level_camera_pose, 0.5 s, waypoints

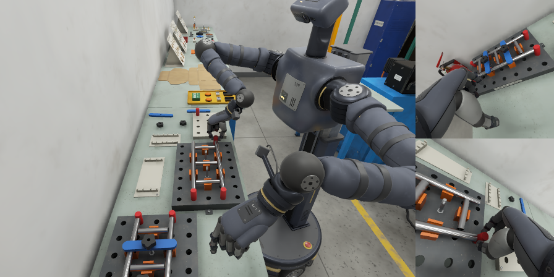R 41 572 833, -1 100 0, -97 -1 24, 7, tips 15 31 124, 16 60 125, 7 45 63, -10 42 56, -22 41 51. L 64 472 283, 0 100 0, 95 0 30, 54, tips 15 0 124, 15 -94 126, 6 -43 74, -10 -40 66, -22 -39 59. Base. Camera 1504, 1 57 82, 100 -1 0
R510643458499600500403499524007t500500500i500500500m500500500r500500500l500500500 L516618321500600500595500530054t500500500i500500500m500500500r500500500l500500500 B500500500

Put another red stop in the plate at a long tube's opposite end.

R511644458499600500403499524000t501514496i502486495l501499501 Lm500500499l500500499
